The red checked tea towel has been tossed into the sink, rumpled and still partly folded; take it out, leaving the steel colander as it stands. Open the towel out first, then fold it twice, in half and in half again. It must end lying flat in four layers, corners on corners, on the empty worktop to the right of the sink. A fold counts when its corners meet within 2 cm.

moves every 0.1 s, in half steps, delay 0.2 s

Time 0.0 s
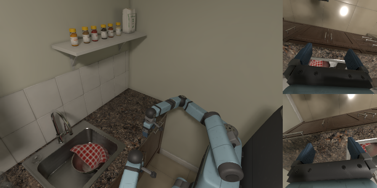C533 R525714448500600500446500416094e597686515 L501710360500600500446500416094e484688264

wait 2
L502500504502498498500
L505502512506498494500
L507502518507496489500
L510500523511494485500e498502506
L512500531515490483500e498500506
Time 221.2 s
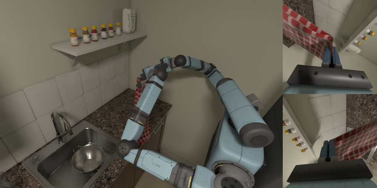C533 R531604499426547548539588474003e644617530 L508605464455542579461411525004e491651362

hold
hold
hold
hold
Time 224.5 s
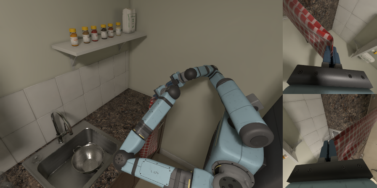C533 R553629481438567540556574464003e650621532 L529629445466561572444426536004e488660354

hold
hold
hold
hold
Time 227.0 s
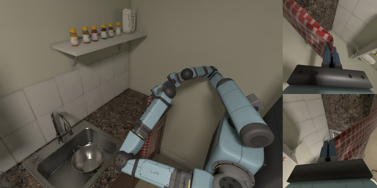C533 R546633488438567540556574464003e649625532 L522633452466561572444426536004e488662353

R446522552 L446522550
R444518552 L443518548
R442516550500500502500 L439516549
R441512548 L439512549
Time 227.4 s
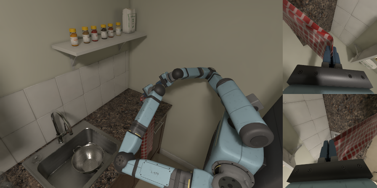C533 R534638499438567540557574464003e646627532 L510639463466561572444426536004e489664354

R439506547 L437504547502500502500
R437498547502500502500 L435496545
R435494543e461494493 L435492541502500502500
R433492543502500504500 L433492541
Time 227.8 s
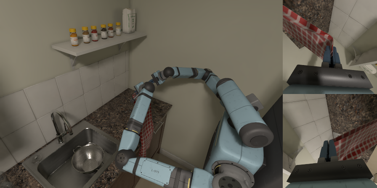C533 R521639510437567540556575464003e639629531 L497640474466560572444425536004e490662357

R433492545 L433492543502500504500
R435492545 L433492543
R437490543502500502500 L435490541
R439490539502500504500 L439488539502498504500
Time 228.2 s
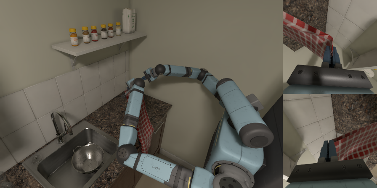C533 R506638520436565541555576465003e629629529 L482639483465559573445424536004e491658361

R446488534e463490487 L446486532
R452484532502500504500 L452484530502500502500
R456482529 L454482527502500502500
R456482529 L456482527502500504500
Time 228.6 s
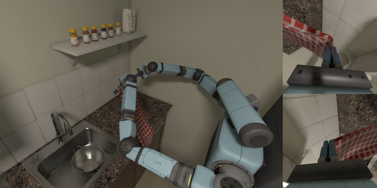C533 R494636527435564541554577466003e620627526 L470637491464558573446423535004e494652367

R456482529502502502500 L456482527
R460484525502502504500 L458484525502500502500
R469486520 L467486518502498502500
R479488516502500502500 L479490512
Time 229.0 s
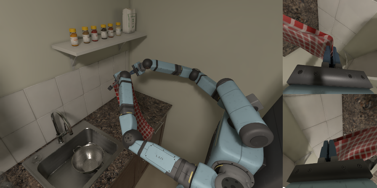C533 R484633533434562542552578466003e612626523 L460634497464557574448422534004e498645373

R488492507 L488492505500500502500
hold
hold
hold
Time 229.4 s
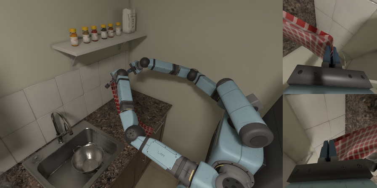C533 R481632535434561543552579467003e609626521 L457632499463556574448421534004e499643375

hold
hold
hold
hold
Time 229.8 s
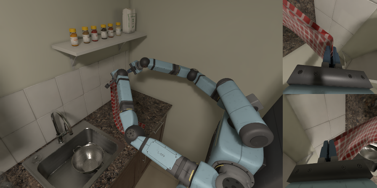C533 R481631535434561543552579467003e609626521 L457632499463556574448421534004e499643375

hold
hold
hold
hold
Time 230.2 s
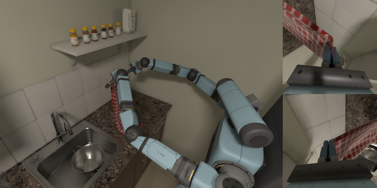C533 R481631535434561543552579467003e609626521 L457632499463556574448421534004e499643375

hold
hold
hold
hold
